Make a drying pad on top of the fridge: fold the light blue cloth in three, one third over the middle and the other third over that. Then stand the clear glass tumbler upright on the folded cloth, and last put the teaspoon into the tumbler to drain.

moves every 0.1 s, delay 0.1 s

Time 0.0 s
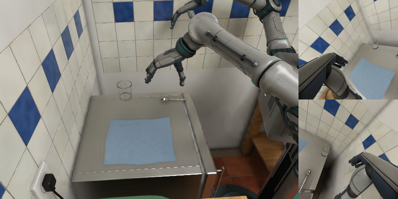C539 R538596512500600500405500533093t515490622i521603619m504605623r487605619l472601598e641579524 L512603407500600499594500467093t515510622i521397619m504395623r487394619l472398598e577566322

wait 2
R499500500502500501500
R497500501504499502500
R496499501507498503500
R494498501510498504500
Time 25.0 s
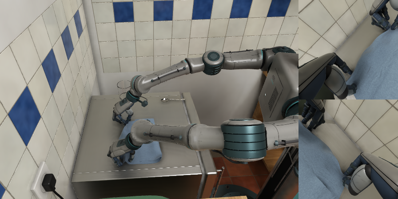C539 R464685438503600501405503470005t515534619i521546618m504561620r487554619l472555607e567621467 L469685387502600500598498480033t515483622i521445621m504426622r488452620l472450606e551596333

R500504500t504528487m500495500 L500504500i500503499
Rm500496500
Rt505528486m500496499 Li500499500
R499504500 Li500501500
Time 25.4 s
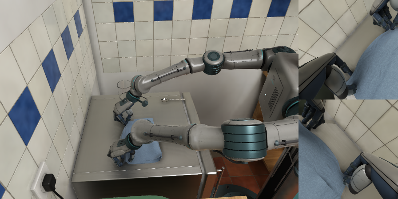C539 R464685438503600501405503470001t515536619i521548619m504556620r487548619l472550606e567621467 L469685386502600500598498480031t515483622i521449620m504426622r488452620l472450606e551596333

Rt505528486m500496499
Li500493502
Li500503499
Rt505529485m500496498 Lt501486498i500505498m500502500r500490500l500492501
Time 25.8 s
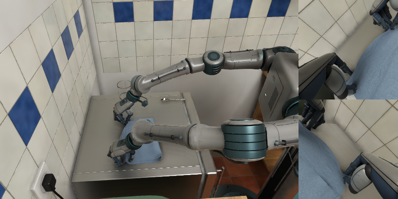C539 R464685438503600501405503470000t515536620i521548619m504555621r487548619l472550606e567621467 L469685386502600500598498480033t515483622i521446621m504426622r488452620l472450606e551596333

Lt502473493i499514495m500505499l500490502
Lt504462486i498516492m500510498
R499503500 Lt504469486i498515492m500512497r500500499l501499500
L500504499t504472488i498516492m500511498r500504500l500504499
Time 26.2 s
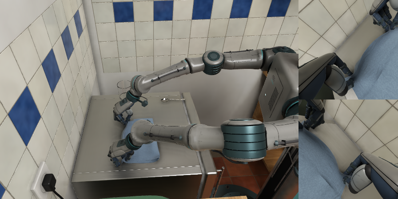C539 R464685438503600501405503470000t515537620i521548619m504555620r487548619l472550606e567621467 L469686387503600500598497480010t515467619i521453619m504432621r488443620l472441608e551596333

Lt504472487m500508499r500506500l500506499
Lt504472487m500506500r500505500l500505499
Rm501495498 L499503500t504471486m500505500r500505500l500505499
Lt504470486r500504500
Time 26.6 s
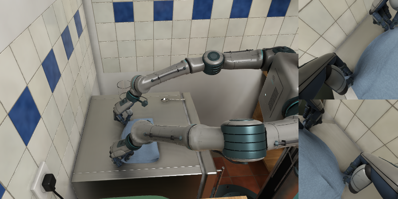C539 R464685438503600501405503470000t515537620i521548619m504555620r487548619l472550606e567621467 L469686386503600500598497480003t515465619i521451619m504442620r487449620l472447607e551596333

Lm500503499
Lt504470485
R499504500 Lm500503499
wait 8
R499497501 L499497499
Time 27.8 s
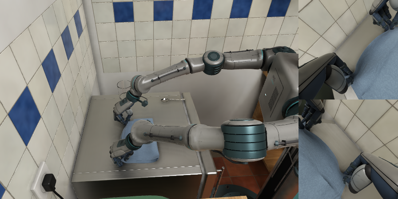C539 R464685438503600501405503470000t515537620i521548619m505555621r487548619l472550606e567621467 L469685386503600500598497480002t515463620i521450620m504444620r487452620l472450606e551596333

R499490501500500501500 L499490499
R501481502500500504500 L502481500500500504500
R507476502500500508500 L509476500499500508500
R516477502500500512500 L516478500498500511500t504471484
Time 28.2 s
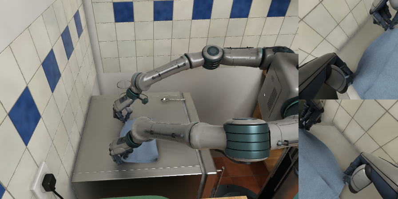C539 R464680439499600501405499470000t515537620i521549619m505556621r487548619l472550606e568616472 L469680386499600500598501480001t515463620i522449620m504444620r487452620l472450606e553593331

R521483502499500515500e514454532 L521484501498500514500
R520491501499500514500e514457517 L520490501499500514500
R519498500499500510500e511467506 L516495501500500511500
R518500501499500508500e510480510 L514498501499500510500
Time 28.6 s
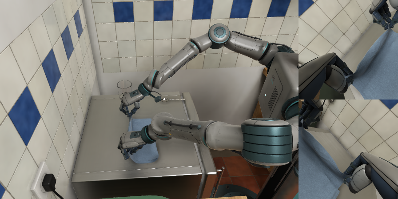C539 R471673440478598501407479470000t515537620i521549619m505556621r487548619l472550606e573597484 L477673386480598498596519480001t515463620i522449620m504444620r487452620l472450606e558588325

R519502501499499509500e510501526 L516499501499500511500
R523504501498499513500e513525544 L521501502498500514500
R525504501498500517500e518540551 L526505503498500517500
R525505500498500518500e520555546 L527508503498501517500
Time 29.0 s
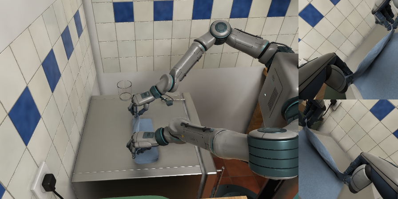C539 R480674440463593499412464470000t515537620i521549619m505556621r487548619l472550606e578597495 L485673387462592496591536480001t515463620i522449620m504444620r487452620l472450606e561590319

R523507493498499515500e523570538 L523509502499501515500e497506499
R515505489498498510500e524579523 L514507501500500509500e495506504
R507504499499500506500e527578512 L508506501500500505500
R503503504501501504500e530577500 L505505501499500503500
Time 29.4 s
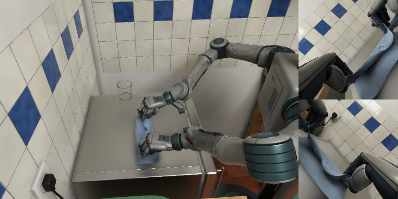C539 R488675436446584495421447469000t515537620i521549619m505556621r487548619l472550606e587624511 L493676387446584496583552479001t515463620i522449620m504444620r487452620l472450606e560593319

R503501498501499504500e530577485 L505505500499500502500
R504504504500500503500e536578474 L505504500500500503500
R502508515500503502500e532558477 L504503499
R501508514e517526489 L502501500
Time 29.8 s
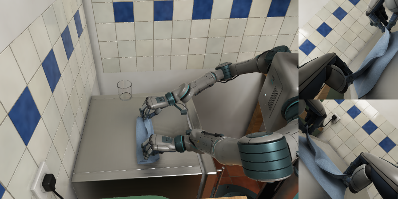C539 R490676438442582496423444470000t515537620i521549619m505556621r487548619l472550606e600656506 L495678387442582496580556479001t515463620i522449620m504444620r487452620l472450606e558594320

Re505507496
R499501501
hold
hold
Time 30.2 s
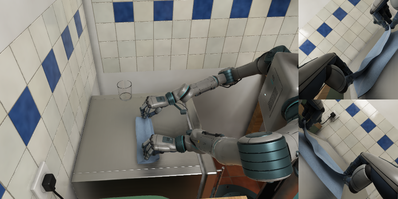C539 R490677441442581497423443471000t515537620i521549619m505556621r487548619l472550606e605662504 L495678388442582496580556479001t515463620i522449620m504444620r487452620l472450606e558595321

hold
Rt504527487i498483492m500495498r500501500l501499500 Lt504472486i497519490r500499500
Rt503517493i499494497m500500499r499507501l499506501 Lt502483493i499509496m500498501r500495500l499494501
Rt501500500i500510502m500508501r499518502l499514502 Lt500500499i499493501m500492502r499484501l499486502
Rt500490502i501519504m500512502r500516500l499517502 Lt499510502i499484503m500489503r499482500l500484502
Rt500488502i500518503m499511502 Lt499513502i499483503m500489502r501488500l502489501
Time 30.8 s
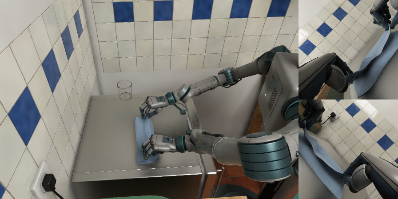C539 R490677441442581497423443471002t515537620i521550620m505558621r487555620l472555607e605663504 L495678387442582496580556479003t516462620i522447620m504441621r487447620l471445607e558595320

Rt500489502i500513501r501507499l501508500 Lm500494501r501493499l501492500
Rt500496501i499504500m500502500l501505500 Lt500505501i500496500r501496499l501495500
Ri500501500r500503500
Li500501500
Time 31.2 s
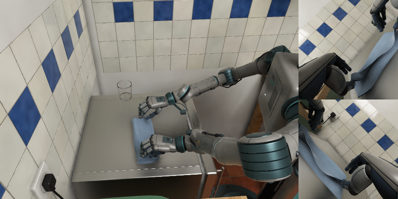C539 R490677441442581497423443471027t515527622i521568623m504569623r487568620l472569608e605663504 L495678387442582496580556479028t514474622i521431623m504431623r488433620l472431608e558595320

Ll500499500
Rl500501500 Ll500498500
hold
hold
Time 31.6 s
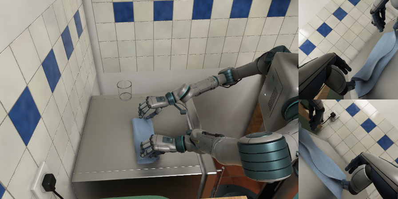C539 R490677441442581497423443471026t515527622i521568623m504568623r487568620l472571608e605663504 L495678387442582496580556479027t515474622i521432623m504431623r488431619l472429608e558595320

hold
hold
Le498492508
L500500501e496486516
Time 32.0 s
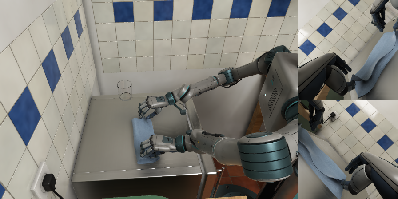C539 R490677441442581497423443471026t515527622i521568623m504568623r487568620l472572608e605663504 L495678387442582496580556479027t515474622i521432623m504431623r488431619l473428608e558595320

R500500500500500499500t500493500i500507500m500507500r500507500l500506499 Lt500506500i500494500m500494500r500493500l500495499e496485515
R500500500501500497500t500481500i500519500m500519500r500519500l500514497 L500500500499501497500t500511500i500488500m500488500r500488500l500492499
R500500499501499494500t500473500i500529498m500529500r500525501l498524493 L500500500499502494500t500511500l500492499
R500499499501498490500t500471500i500528496m500527500r500530499l499524491 L500500499499504490500l500494499
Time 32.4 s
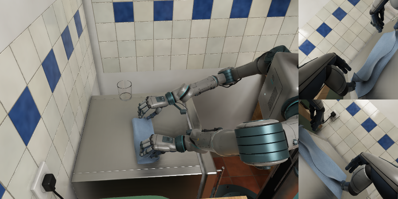C539 R490677441443582497422445470040t515521623i521575623m504575623r487575620l472577607e604662504 L495678388444582496581554478037t515478622i521427623m504426623r488426619l473424607e557589325

R500499499502497486500t500479499m500519500l500516493 L500499500500505486500m500498500
R500500499502496483500m500510500l501506497 L500500501500506483500
R500500499502496482500i500503499 L500500501499507482500
R500500499502496482500 L500500501499507482500
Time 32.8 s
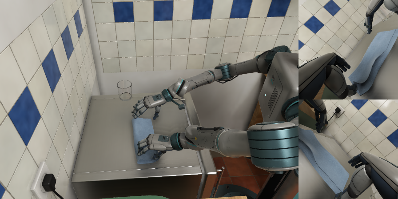C539 R490678440460592497414462466093t515492622i521602619m504603623r487604619l472600599e597655505 L496678388460592498588537472050t515485622i521420623m504420623r488420619l472418606e562586321

R500500499502496482500e481485492 L501500501500507483500
R500499499502496483500l500501500 L501500502500507482500
R502499499502497483500 L503500501499507483500
R507500501502498485500l500502499 L507500499499505486500
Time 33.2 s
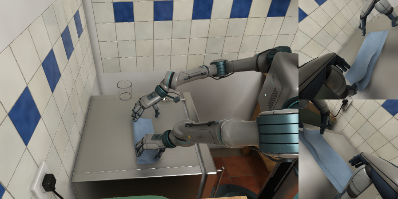C539 R491678440486599499409487460093t515490622i521603619m504605623r487605619l472600599e589648502 L497679388486599500591513462051t515485622i521420623m504420623r488420619l472418606e564578325

R513501503503500488500 L513500496499503488500
R520500506503502491500e502498505 L518498493498502491500
R522496507502503494500e506499509 L520495492497501493500
R516486508502504496500e504494509 L517486493498501495500
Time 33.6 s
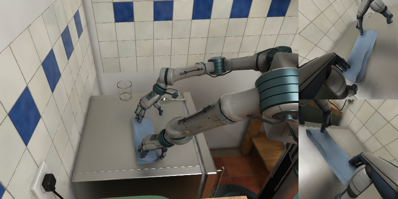C539 R497678441505600503409505459093t515490622i521603619m504605623r487605619l472602598e586644501 L503679386504600498590496456051t515485622i521420623m504420623r488420619l472418606e567565339

R507475511501506498500e500488507 L511476494e528468567
R494467519500509500500e497484505 L506469494500502500500e530477553
R484465526500513501500e495482504 L504468493500504500500
R477466531500516502500e494482502 L503470490501505501500
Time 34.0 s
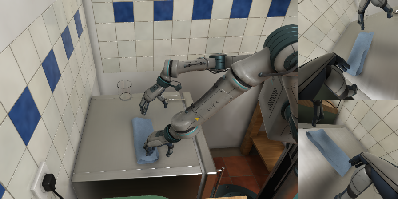C539 R500667448508600503405508471093t515490622i521603619m504605623r487605619l472602598e586638505 L508667382507600496588492454051t515485622i521420623m504420623r488420619l472418606e581552366

R474472535500516503500e494485500 L503474488501506502500
R471479539500515503500e494486499 L502477484501506502500
R470486542500514503500e494490497 L502479480501506501500
R469491543500513503500 L503481478502506501500
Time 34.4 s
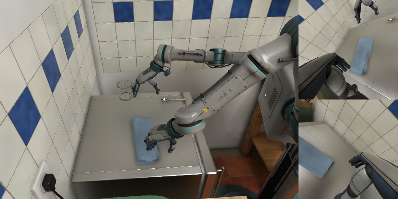C539 R490656462505600501401505491093t515490622i521603619m504605623r487605619l472602598e584633505 L509657377504600497585495448051t515485622i521420623m504420623r488420619l472418606e587548365

R468494544500512502500 L503482477502506502500
R470495541501511502500 L504484477501506502500
R473496537501510503500e490490489 L503485478501505502500
R479497528500507503500e492493490 L502488484501503501500
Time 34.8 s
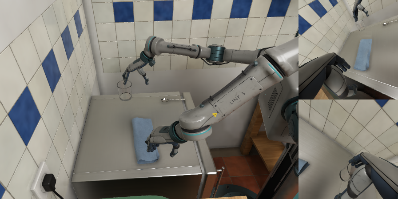C539 R476653481503600500400503510093t515490622i521603619m504605623r487605619l472602598e581627502 L510649368501600499580499440051t515485622i521420623m504420623r488420619l472418606e592546358

R487498518500505502500e494495492 L501493491500502500500e502499503
R494499509 L500497496e500499506
R498501502 Le500500502
hold
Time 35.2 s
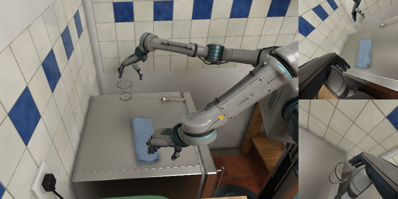C539 R470652489500600500402500518093t515490622i521603619m504605623r487605619l472602598e578625499 L511645363500600500578500437051t515485622i521420623m504420623r488420619l472418606e594546357

hold
R494503501
R488507502
R481512503
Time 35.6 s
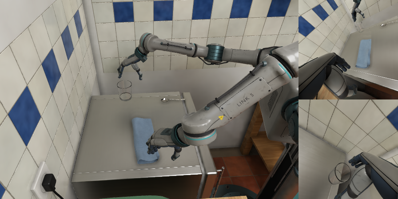C539 R469652490500600500402500517093t515490622i521603619m504605623r487605619l472602598e577625498 L511645363500600500578500437051t515485622i521420623m504420623r488420619l472418606e594546357

R477517504
R481522503 L500500500
R489524501
R495524501
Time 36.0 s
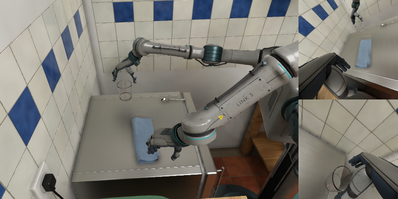C539 R461660491501600500402501517093t515490622i521603619m504605623r487605619l472602598e571621486 L511645363500600500578500437051t515485622i521420623m504420623r488420619l472418606e594546357

R499522501
R500517501
R499511500
R500505500
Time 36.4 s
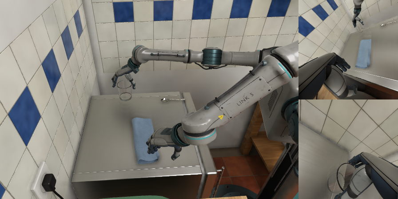C539 R460669492500600500402500517093t515490622i521603619m504605623r487605619l472602598e571623484 L511645363500600500578500437051t515485622i521420623m504420623r488420619l472418606e594546357

hold
hold
R500500500
Rt500506500i500495502m500494500r500494500l500496502
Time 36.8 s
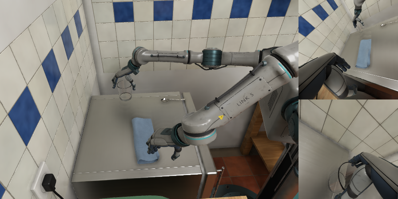C539 R460670491500600500402500517093t515490622i521603619m504605623r487605619l472602598e571623484 L511645363500600500578500437051t515485622i521420623m504420623r488420619l472418606e594546357

Rt500512500i500489503m500488500r500487500l500491504
Rt500512500i500489503l500492504
Rt500512500i500489503m500490500r500488500
Rt500501500i500499500r500497500l500497502
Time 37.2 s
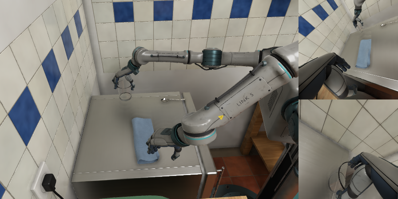C539 R460670491500600500402500517079t515500622i521594622m504594623r487593619l472594602e571623484 L511645363500600500578500437051t515485622i521420623m504420623r488420619l472418606e594546357

Rt500509501i499498501m500501500
Rt501518500i499493501m500500499
Rt501526499i499489502m500498500
Rt501524499
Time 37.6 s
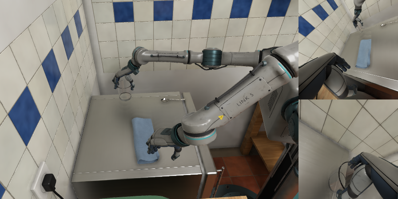C539 R460670491500600500402500518075t515503622i521595622m504591623r487591619l472592603e571623483 L511645363500600500578500437051t515485622i521420623m504420623r488420619l472418606e594546357

Rt502524498i500486502m500495500r500498500l501498501
Ri500483502r500497500
hold
Rt503524498i499485502
R500500500
R500495500
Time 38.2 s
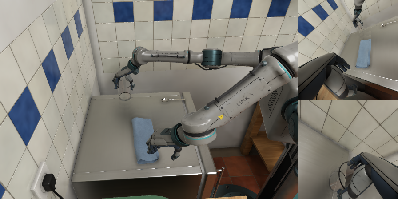C539 R460670491500600500402500517073t514503622i522592622m504589623r487588619l473590604e571623483 L511645363500600500578500437051t515485622i521420623m504420623r488420619l472418606e594546357

R500488499
R502479493
R506474485e506502513
R511476473e507509514
